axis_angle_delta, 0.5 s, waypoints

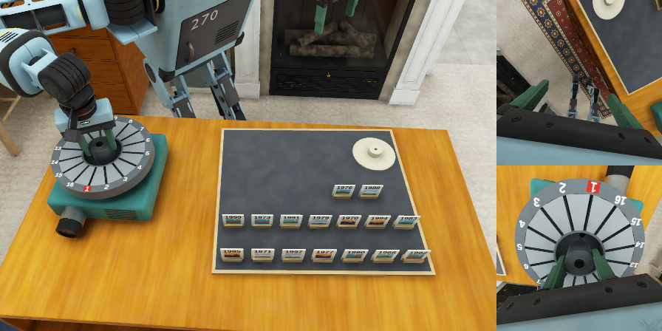R 260 -485 143, 0 1 -100, -38 -92 -1, 47. L 407 145 284, 0 0 -100, 0 -100 0, 110. Base. Camera 917 -599 818, -45 40 -80, 66 75 0

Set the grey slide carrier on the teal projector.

right position: 0.0 0.1 -1.1; rotation: 0.30 0.14 -0.94 0.5; gripper: 3.7
left position: 0.0 0.0 0.0
base: 0.0 0.0 0.0
